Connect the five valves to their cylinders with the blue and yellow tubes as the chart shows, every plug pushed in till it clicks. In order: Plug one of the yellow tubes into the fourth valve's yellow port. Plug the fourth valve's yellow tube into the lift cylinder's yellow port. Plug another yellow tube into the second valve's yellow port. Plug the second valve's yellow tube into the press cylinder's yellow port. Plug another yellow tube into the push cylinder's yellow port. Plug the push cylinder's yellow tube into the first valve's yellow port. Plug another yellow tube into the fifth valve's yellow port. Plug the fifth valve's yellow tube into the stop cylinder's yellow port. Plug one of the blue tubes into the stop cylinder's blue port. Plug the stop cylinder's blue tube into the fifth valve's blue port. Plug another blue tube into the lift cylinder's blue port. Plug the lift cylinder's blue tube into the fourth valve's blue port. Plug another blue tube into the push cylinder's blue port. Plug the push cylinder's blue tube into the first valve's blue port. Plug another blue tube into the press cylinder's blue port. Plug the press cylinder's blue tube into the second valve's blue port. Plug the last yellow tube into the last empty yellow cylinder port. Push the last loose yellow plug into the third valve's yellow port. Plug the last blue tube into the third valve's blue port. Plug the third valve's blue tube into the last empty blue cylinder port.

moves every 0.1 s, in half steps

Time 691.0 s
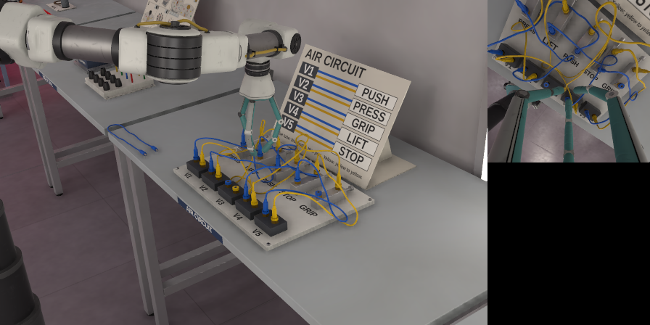C529 R494691618492600498561503421023t500482700i516509699m485509700e457599543

R500498502487504507500
R498498502492502503500
R498498500496502502500
hold
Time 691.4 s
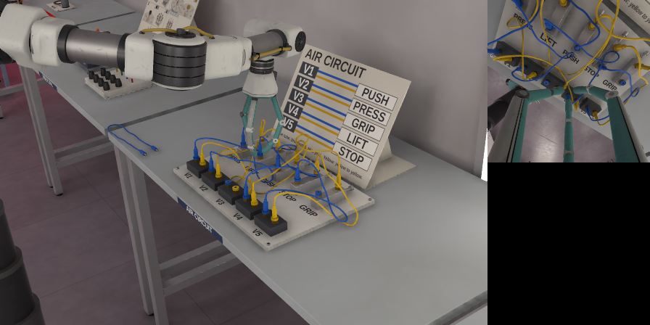C529 R494692618489599492559500419023t500482700i516509699m485509700e458603547

hold
hold
R498510498502506496500t500501500i499500500
R498522498505512494500
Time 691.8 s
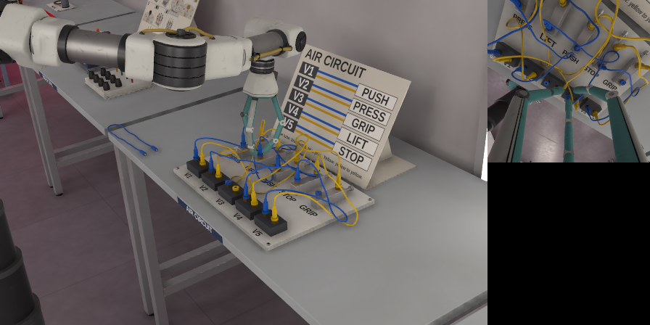C529 R495692618489599492558500419023t500482700i515509699m485509700e458604547

R498538496507522489500
R497546494508530487500
R496554496508534483500
R496558496508534485500
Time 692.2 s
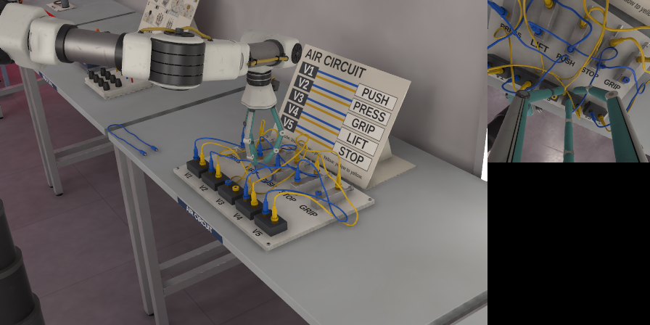C529 R495699618495600497546500411022t500483700i515509699m485509700e458602544

R498560496505524489500
R500558498
R498552500502504496500
R498542500
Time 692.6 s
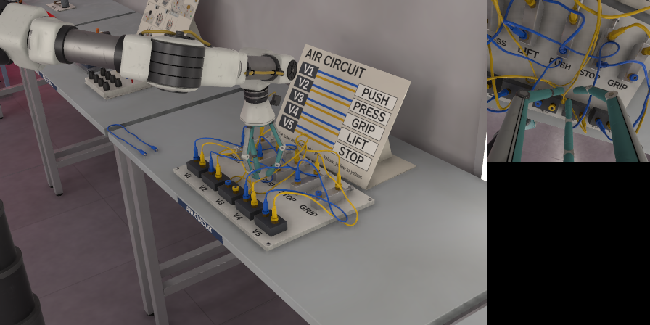C529 R496709618500600499536500407022t500483700i515509699m485509700e457604544

R498530498
R498520498
R496512500
R496504500
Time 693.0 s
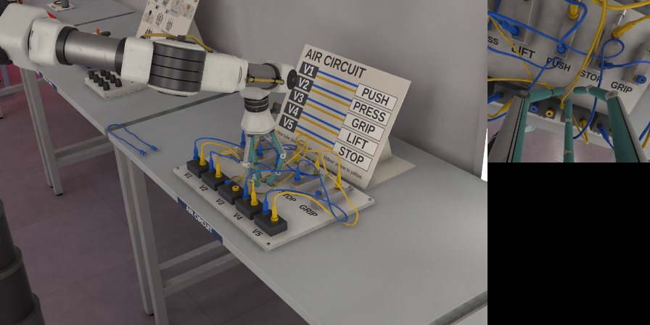C529 R496714618500600500537500407022t500483700i515509699m485509700e457606545

hold
Rt500503500i498498500m503499500
Rt500505500i496497500m505497500
Rt500505500
